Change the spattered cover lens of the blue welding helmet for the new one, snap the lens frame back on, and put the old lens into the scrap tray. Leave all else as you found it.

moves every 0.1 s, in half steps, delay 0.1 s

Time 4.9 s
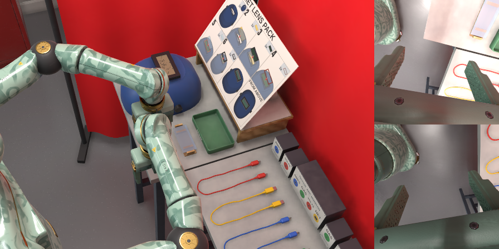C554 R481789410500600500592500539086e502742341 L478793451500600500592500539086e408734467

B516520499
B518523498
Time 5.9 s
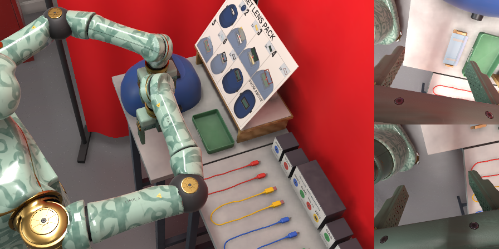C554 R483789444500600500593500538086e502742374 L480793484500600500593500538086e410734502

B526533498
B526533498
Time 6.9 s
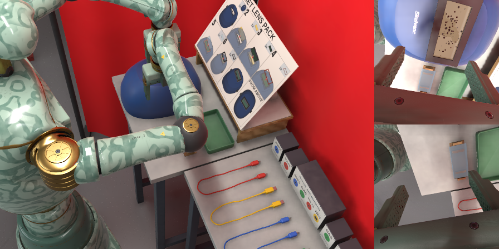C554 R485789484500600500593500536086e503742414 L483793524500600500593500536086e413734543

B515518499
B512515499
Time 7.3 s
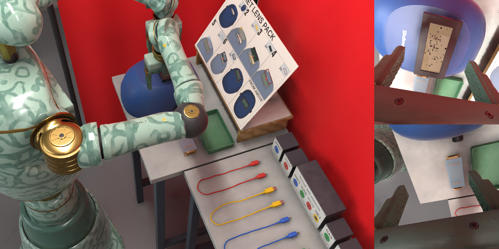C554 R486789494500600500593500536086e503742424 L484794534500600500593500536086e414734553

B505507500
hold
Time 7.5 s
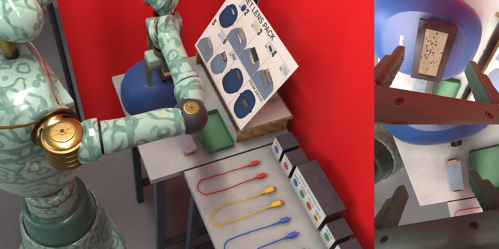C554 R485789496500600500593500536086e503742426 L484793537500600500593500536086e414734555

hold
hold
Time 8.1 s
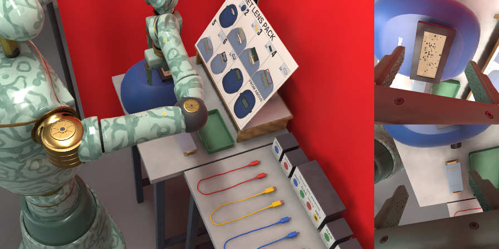C554 R486789497500600500593500536086e503742427 L484793538500600500593500536086e414734556

R486520521524500510460
R483526528530500511460
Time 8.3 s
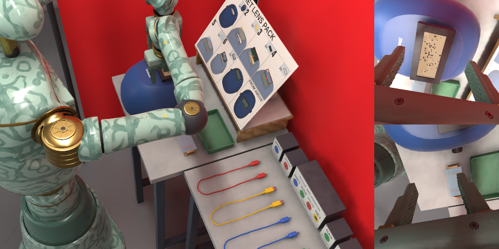C554 R485790499498600505593500536046e504745426 L484793538500600500593500536086e414734556

R483528532533502512469
R481526532533502512500
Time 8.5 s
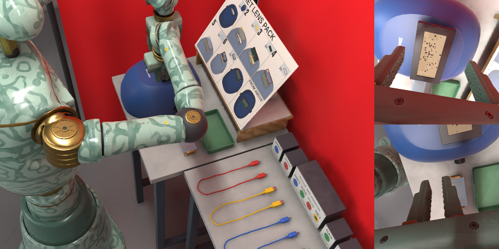C554 R483793502494599516593500536002e504751424 L484793537500600500593500536086e414734556

R481526530533500512500
R481526530533500512500
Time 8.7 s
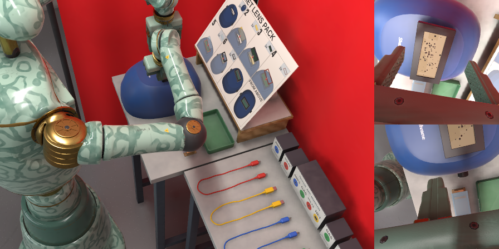C554 R481796505490596527594500535000e503758421 L484793537500600500593500536086e414734556

R483526530533502512500
R485526529533502512500 L499502496
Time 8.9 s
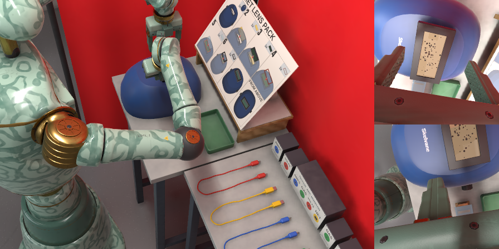C554 R479799508486591538594500535000e502765418 L484793537500600500593500536086e414734556

R485530527526500509500 L503522481
R486534525518500507500 L506544466
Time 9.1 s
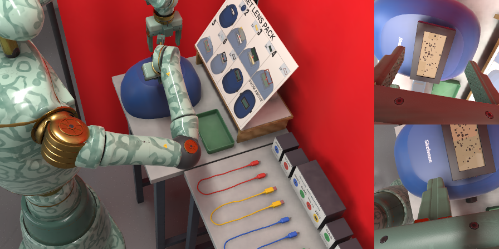C554 R478801512482586548594500535000e500771415 L484793537500600500593500536086e414734556

R489538520 L505558462
R493536516 L504560469
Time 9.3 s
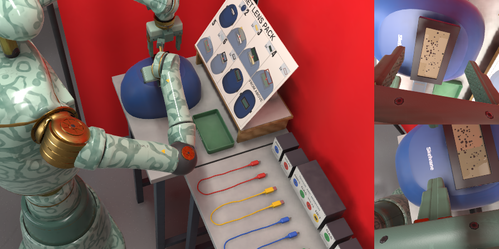C554 R477805514480582554594500535000e498776415 L484798534500600500593500536086e416737555

R495532507 L503556481
R498524502 L501548492
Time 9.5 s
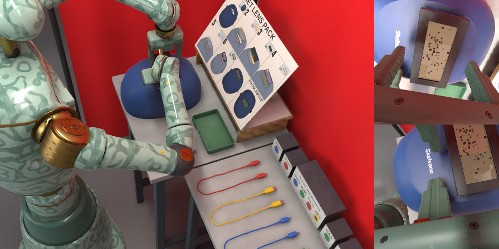C554 R476809516479581555594500535000e496779415 L485805531500600500593500536086e417741554

R498514498 L500528498
hold
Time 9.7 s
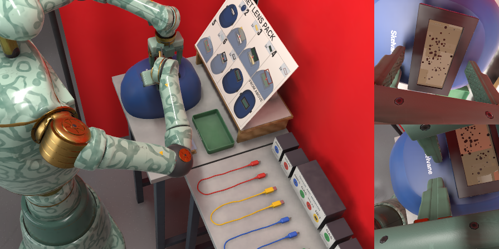C554 R476811517479581555594500535000e496780415 L485810529500600500593500536086e418744553

hold
L500500500500500500460
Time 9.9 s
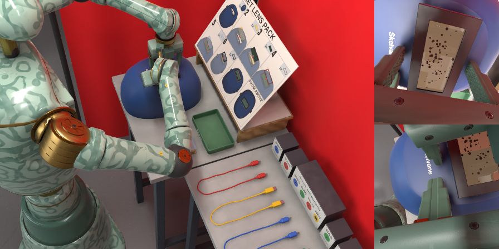C554 R476811516480581556594500535000e496780415 L485811529500600500593500536086e418745553

L500500500500500500460
L500500500500500500460
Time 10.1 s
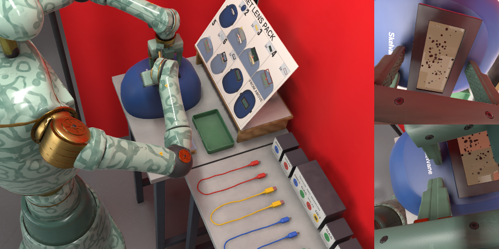C554 R476811516480580556594500535000e496780415 L485811530500600500593500536086e418745553

L498498500500500500490
L498498500500500500490
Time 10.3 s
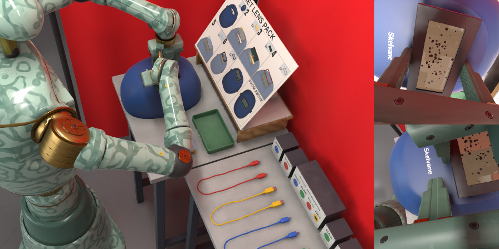C554 R476811516480580556594500535000e496780415 L485811530500600500593500536066e418745553

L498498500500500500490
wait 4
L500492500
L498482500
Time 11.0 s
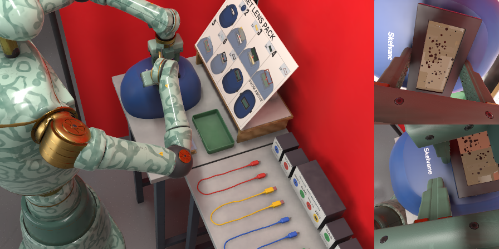C554 R476811516479580556594500535000e496780415 L485811530500600500593500536066e418745553

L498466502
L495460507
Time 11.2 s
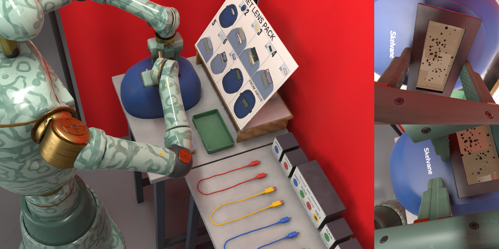C554 R476811516479580556594500535000e496780415 L485809530500600500593500536066e417744553

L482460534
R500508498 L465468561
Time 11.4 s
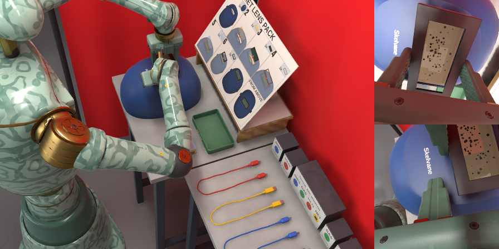C554 R476811516480580556594500535000e496780415 L484804531501600500593499536067e417741554

R499490496 L447478579
R501468492496500499510 L435488577
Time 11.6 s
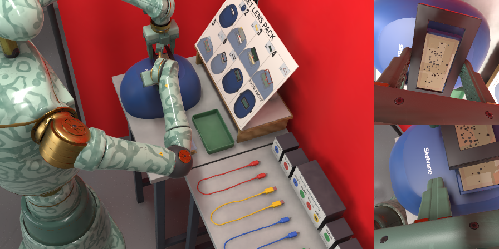C554 R476811516479581555594500535000e496780415 L480801538501600500593499536067e412739558

R506450491491500496508 L422492563
R513450492484500493515 L415494548e424484549
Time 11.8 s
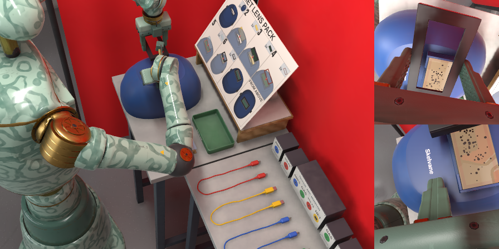C554 R476807516480582554594500535010e497779415 L473801546501600500593499536066e405739565

R518464497476500492500 L427496536e435488536
R521478502470500489514 L447498524
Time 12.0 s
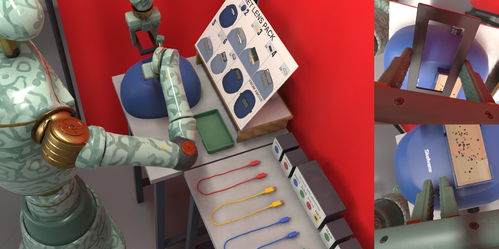C554 R478802515482585549594499535010e499773417 L464800551501600500593499536066e396737570

R521486506467500488500 L472500511
R523488512467500488515
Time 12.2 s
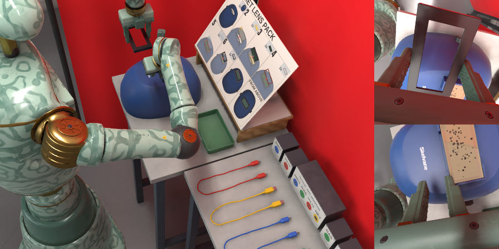C554 R480800515486591539594500535024e500767423 L459800553501600500593499536066e391737573

R520490521467500488500
R520494531469500487516
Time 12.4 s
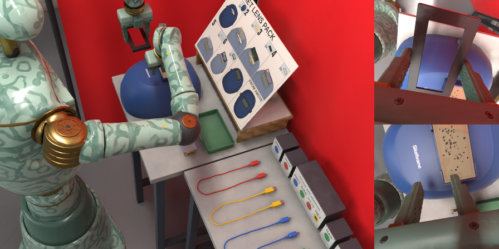C554 R482799517490596527594500535039e500761429 L459800553500600500593500536066e390737573

R520498541469500487500
R517502546469500487508
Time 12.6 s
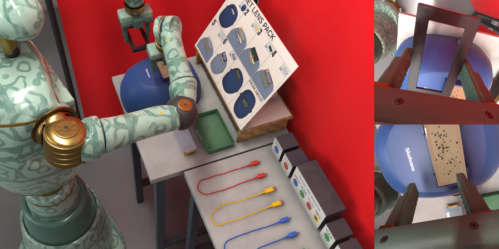C554 R484799521494598516594500535055e498755438 L459800553500600500593500536066e390737573

R514502540476500490500
R509500529484500493500
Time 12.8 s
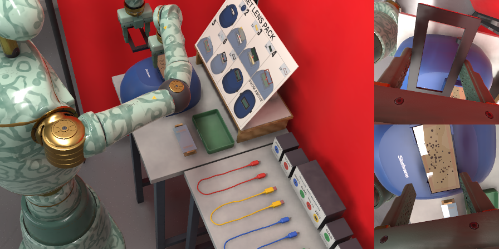C554 R486799525497600505594501535063e493749448 L459800553500600500593500536066e390737573

R505500513493500495500
hold
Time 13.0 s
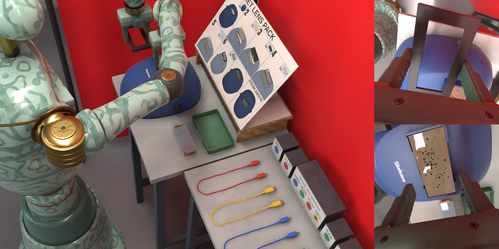C554 R487799528499600500594501535063e488746454 L459800553500600500593500536066e390737573

hold
hold
